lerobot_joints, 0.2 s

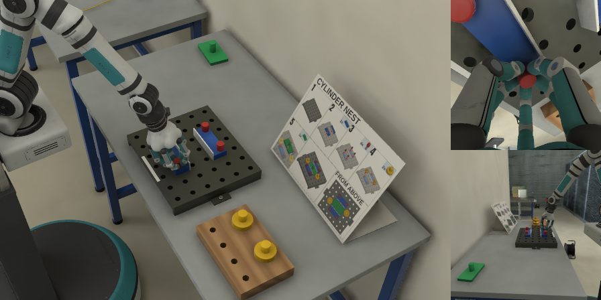R joints 42 13 130 2 19 46, 408 -312 83, 23 -19 -95, -3 -98 19, 19, tips 0 -17 147, 16 -5 146, 11 15 146, -10 14 146, -17 -5 147. Torso joints 673. Base. Camera -126 -1420 1372, 38 59 -71, 84 -54 0
{"j1.pos": 42.3, "j2.pos": 13.2, "j3.pos": 130.2, "j4.pos": 2.1, "j5.pos": 19.0, "j6.pos": 46.0, "grip.pos": 12, "thumb_x.pos": 0.0, "thumb_y.pos": -16.7, "thumb_z.pos": 146.5, "index_x.pos": 16.3, "index_y.pos": -5.4, "index_z.pos": 146.4, "middle_x.pos": 11.0, "middle_y.pos": 15.0, "middle_z.pos": 145.6, "ring_x.pos": -10.3, "ring_y.pos": 13.8, "ring_z.pos": 145.6, "little_x.pos": -16.6, "little_y.pos": -5.1, "little_z.pos": 146.7, "t1.pos": 673.2, "forward.pos": 0.0, "left.pos": 0.0, "turn_left.pos": 0.0}

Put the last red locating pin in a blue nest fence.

{"j1.pos": 42.2, "j2.pos": 13.7, "j3.pos": 130.2, "j4.pos": 2.0, "j5.pos": 18.4, "j6.pos": 46.1, "grip.pos": 2, "thumb_x.pos": 0.0, "thumb_y.pos": -13.1, "thumb_z.pos": 144.5, "index_x.pos": 10.3, "index_y.pos": -3.3, "index_z.pos": 143.4, "middle_x.pos": 8.0, "middle_y.pos": 10.5, "middle_z.pos": 143.1, "ring_x.pos": -7.3, "ring_y.pos": 8.8, "ring_z.pos": 142.6, "little_x.pos": -10.1, "little_y.pos": -3.6, "little_z.pos": 143.7, "t1.pos": 673.2, "forward.pos": 0.1, "left.pos": -0.1, "turn_left.pos": 0.0}
